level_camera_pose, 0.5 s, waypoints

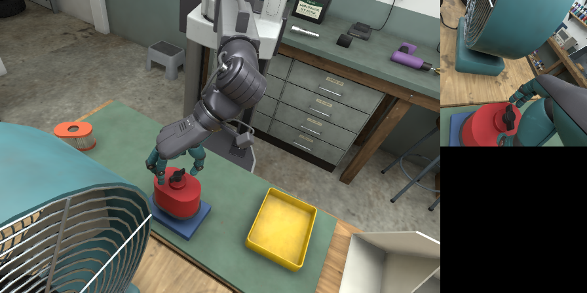R -31 452 353, 0 100 0, -95 0 -31, 55, tips 15 13 122, 24 82 123, 6 83 123, -9 32 78, -18 32 70. Camera 610, 9 71 70, 99 -13 0
R492613338500600500405500469055t500500500i500500500m500500500r500500500l500500500

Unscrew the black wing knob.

R493613338500600500404500529055r500500499
